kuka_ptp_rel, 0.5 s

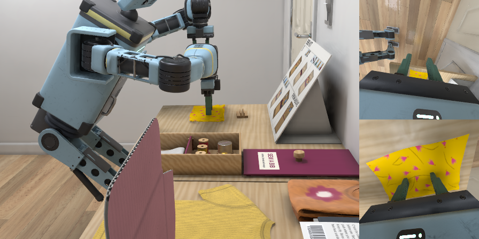R joints 115 34 -85 115 -97 93 -100, 454 -116 17, 0 0 -100, 0 100 0, 56. L joints 137 44 -79 122 109 -102 -12, 411 174 183, 0 0 -100, 100 -5 0, 40. Torso joints 301. Base. Camera 546 -1693 467, -12 95 -29, 99 11 -5

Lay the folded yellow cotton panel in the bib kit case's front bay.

R: PTP_REL {A1 -0.39, A2 -0.23, A3 -0.34, A4 -0.54, A5 -0.25, A6 -0.08, A7 -0.28}
R: GRIP(46.1)
L: PTP_REL {A1 -0.02, A2 -0.03, A3 -0.01, A4 -0.09, A5 -0.02, A6 -0.01, A7 -0.06}
